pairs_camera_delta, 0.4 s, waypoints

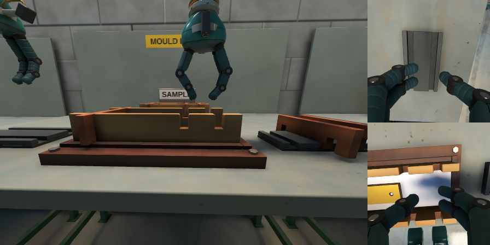R 44 -68 278, 3 98 22, 100 -2 -5, 29, tips 0 -24 145, 12 22 147, -12 22 146. L -384 -103 266, 0 98 20, -3 20 -98, 31, tips 0 25 145, 12 -24 147, -12 -24 147. Base. Camera 106, 0 -98 -20

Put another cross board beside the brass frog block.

R: position x=+154 y=+1 z=+8 rotation rx=-0.8 ry=-0.6 rz=+0.6 grip=+1 thumb thumb_x=+0 thumb_y=+0 thumb_z=+0 index index_x=+0 index_y=+1 index_z=+0 middle middle_x=+0 middle_y=+1 middle_z=+0 | L: position x=+0 y=+0 z=+0 rotation rx=+0.0 ry=+0.0 rz=+0.1 grip=-1 thumb thumb_x=+0 thumb_y=+0 thumb_z=+0 index index_x=+0 index_y=+0 index_z=+0 middle middle_x=+0 middle_y=+0 middle_z=+0 | base forward=+0 left=+0 turn_left=+0.0
